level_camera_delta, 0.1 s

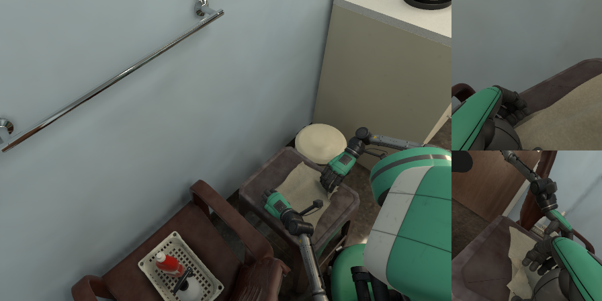R 299 1084 565, -27 91 -30, -69 -40 -60, 47, tips 15 17 124, 21 78 125, 4 78 126, -12 78 122, -27 81 109. L 73 1084 514, -1 90 43, 61 35 -71, 50, tips 15 -14 124, 21 -79 125, 4 -80 125, -12 -80 122, -27 -82 109. Camera 1611, -10 81 58, 99 12 0

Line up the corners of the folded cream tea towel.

R500503501500500500509t499491501m500500500r500500500l500500500 L496502500500500501502t497502500r500500500l500500500
